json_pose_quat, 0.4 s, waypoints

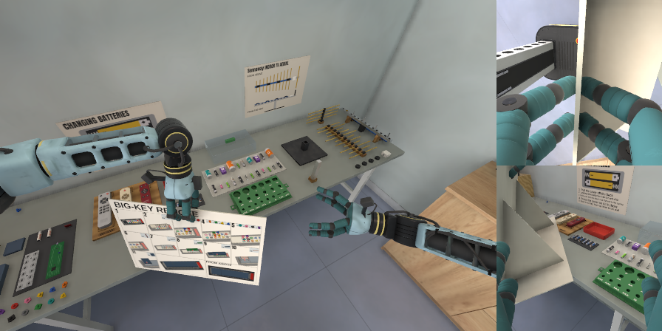R 475 -161 1109, 27 95 -17, 96 -28 0, 112, tips 19 -66 131, 19 66 131, -19 67 131, -19 -66 131. L 397 200 1154, -27 0 -96, 96 1 -27, 0, tips 18 5 129, 19 -7 130, -19 -9 129, -19 4 130. Base. Head 6 46. Camera 136 10 1631, 69 7 -72, 10 -99 0
{"right": {"position": [0.475, -0.161, 1.109], "rotation": [0.387, -0.612, -0.460, -0.514], "gripper": 0.112, "thumb": [0.019, -0.066, 0.131], "index": [0.019, 0.066, 0.131], "middle": [-0.019, 0.067, 0.131], "ring": [-0.019, -0.066, 0.131]}, "left": {"position": [0.397, 0.200, 1.154], "rotation": [0.099, -0.696, -0.705, 0.097], "gripper": 0.000, "thumb": [0.018, 0.005, 0.129], "index": [0.019, -0.007, 0.130], "middle": [-0.019, -0.009, 0.129], "ring": [-0.019, 0.004, 0.130]}, "base": [0.000, 0.000, 0.000], "head": [0.101, 0.800]}

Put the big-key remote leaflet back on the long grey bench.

{"right": {"position": [0.474, -0.161, 1.110], "rotation": [0.386, -0.612, -0.460, -0.515]}, "left": {"position": [0.396, 0.200, 1.155], "rotation": [0.100, -0.695, -0.705, 0.096], "thumb": [0.018, -0.009, 0.121], "index": [0.019, 0.022, 0.110], "middle": [-0.019, 0.018, 0.111], "ring": [-0.019, -0.021, 0.114]}, "base": [-0.066, 0.066, 0.165]}
